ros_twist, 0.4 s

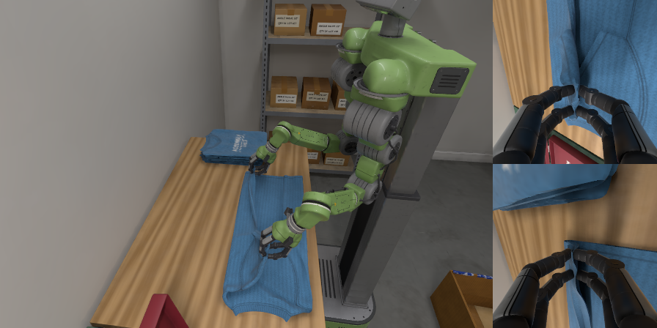R 437 -140 50, 50 1 -87, -87 -2 -50, 0, tips 18 -10 146, 18 4 143, -18 7 144, -18 -8 145. L 336 347 100, 51 1 -86, -86 -2 -51, 0, tips 19 9 144, 18 -8 144, -18 -8 144, -18 8 144. Base. Camera 320 917 868, 12 -80 -59, -99 -14 0

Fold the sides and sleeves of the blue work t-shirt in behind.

right_twist: {linear: {x: -0.020, y: -0.001, z: -0.020}, angular: {x: 0.00, y: -0.07, z: 0.00}}
right_gripper: {position: 0.000}
right_thumb: {thumb_x: 0.000, thumb_y: 0.000, thumb_z: 0.000}
right_index: {index_x: 0.000, index_y: 0.000, index_z: 0.000}
right_middle: {middle_x: 0.000, middle_y: 0.000, middle_z: 0.000}
right_ring: {ring_x: 0.000, ring_y: 0.000, ring_z: 0.000}
left_twist: {linear: {x: -0.060, y: -0.001, z: -0.066}, angular: {x: 0.01, y: -0.08, z: 0.02}}
left_gripper: {position: 0.000}
left_thumb: {thumb_x: 0.000, thumb_y: 0.000, thumb_z: 0.000}
left_index: {index_x: 0.000, index_y: 0.000, index_z: 0.000}
left_middle: {middle_x: 0.000, middle_y: 0.000, middle_z: 0.000}
left_ring: {ring_x: 0.000, ring_y: 0.000, ring_z: 0.000}
cmd_vel: {linear: {x: 0.000, y: 0.000}, angular: {z: 0.000}}
